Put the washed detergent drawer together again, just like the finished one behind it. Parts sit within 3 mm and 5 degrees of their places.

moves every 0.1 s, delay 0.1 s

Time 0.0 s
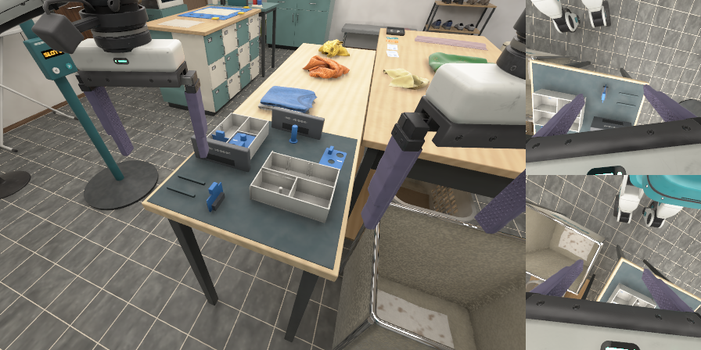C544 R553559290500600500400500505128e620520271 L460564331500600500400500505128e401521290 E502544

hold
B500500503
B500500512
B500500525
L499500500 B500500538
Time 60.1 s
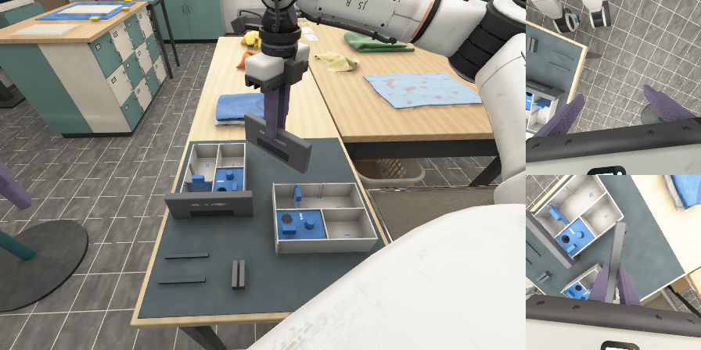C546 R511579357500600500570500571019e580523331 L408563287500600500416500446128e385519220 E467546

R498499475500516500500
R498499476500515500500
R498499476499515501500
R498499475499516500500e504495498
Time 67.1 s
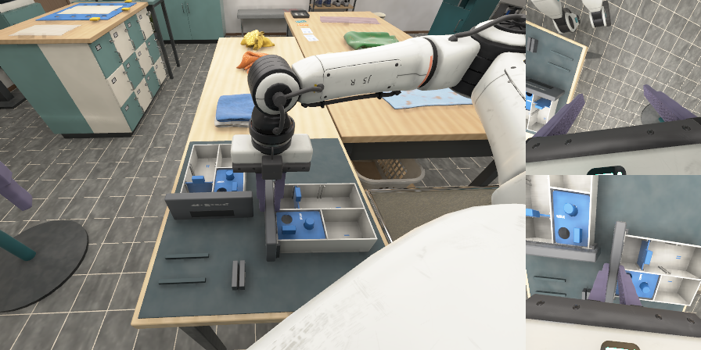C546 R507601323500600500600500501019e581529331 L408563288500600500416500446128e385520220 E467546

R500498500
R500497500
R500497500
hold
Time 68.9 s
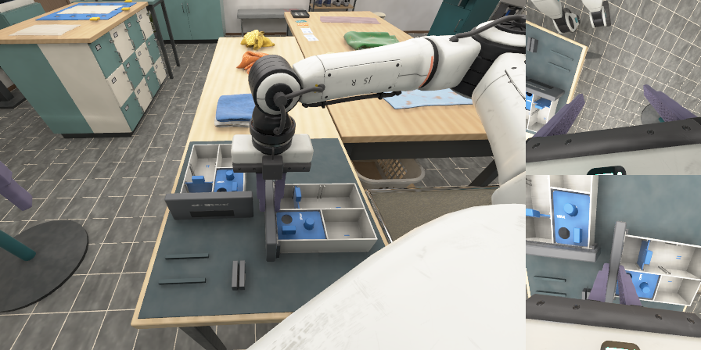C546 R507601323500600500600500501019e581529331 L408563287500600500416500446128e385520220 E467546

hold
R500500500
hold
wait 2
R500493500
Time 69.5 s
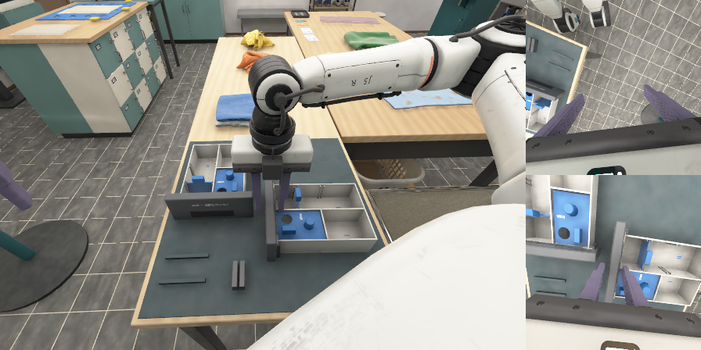C546 R507601323500600500600500501036e582529331 L408563287500600500416500446128e385520220 E467546

R500486500e501490498
R500479500
R500474500500500500515
R500471501
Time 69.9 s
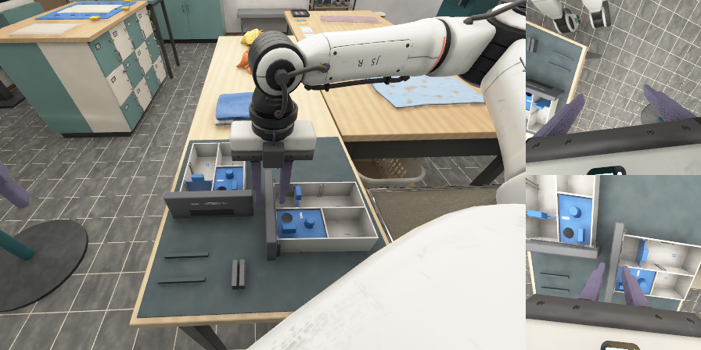C546 R507593323499600500600501501036e582525330 L408562287500600500416500446128e385519220 E467546

R500470501500500500530
R500470500
R500470499500500500540
R500471500500500500527
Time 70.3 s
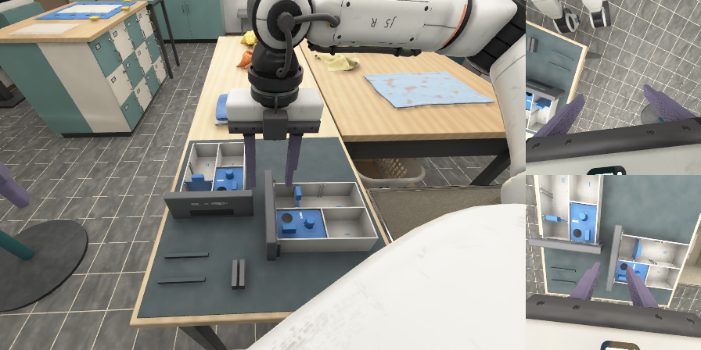C546 R507580323499600500600501501066e582520329 L408562287500600500416500446128e385519220 E467546

R500472501500500499514
R500478501
R500485501
R500493500
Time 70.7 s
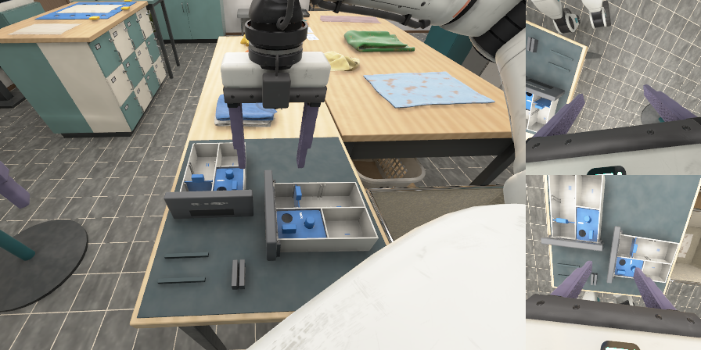C546 R507569323500600500600500501090e581516328 L408562287500600500416500446128e385519220 E467546

R500498500
hold
hold
hold
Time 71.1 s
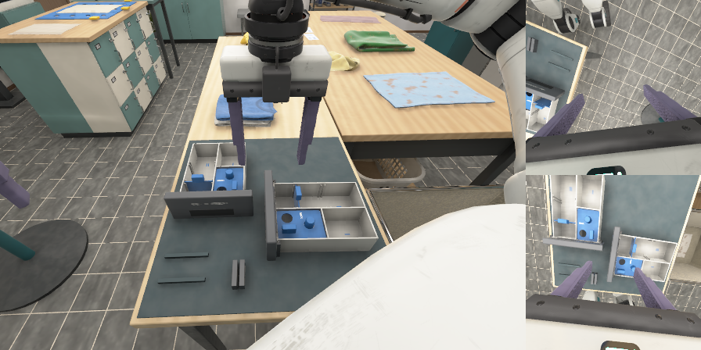C546 R507568323500600500600500501090e580515328 L408562287500600500416500446128e385519220 E467546

hold
hold
hold
hold
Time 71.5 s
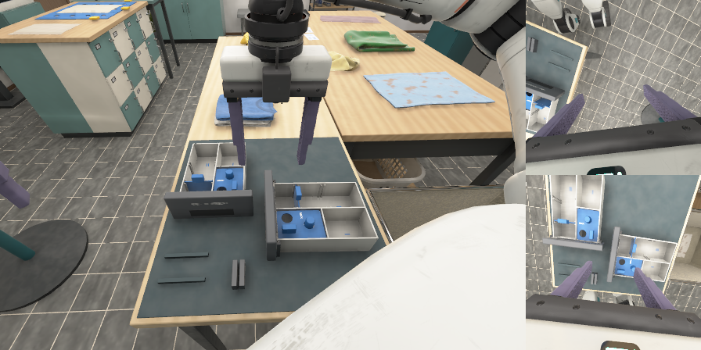C546 R507568323500600500600500501090e580515328 L408562287500600500416500446128e385519220 E467546

done
